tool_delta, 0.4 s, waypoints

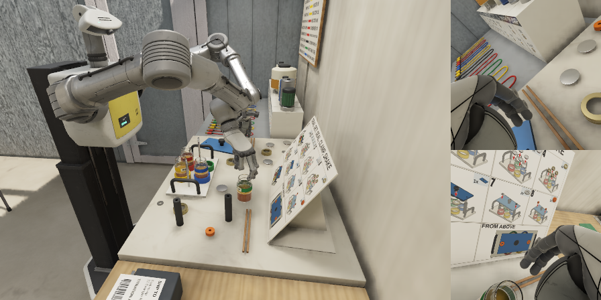R 55 456 726, 0 100 0, 53 0 -85, 65, tips 12 10 134, 26 91 136, 7 92 136, -11 43 71. L 87 497 1095, -1 100 0, -30 -1 -95, 60, tips 12 -13 134, 26 -88 135, 7 -89 135, -11 -43 71. Base. Camera 583, -1 46 89, 100 2 0

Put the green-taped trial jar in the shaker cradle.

R503497502500501500501t500500500i500500500m500500500r500500500 L564431532500501500501t500500500i500500500m500500500r500500500 B500500500
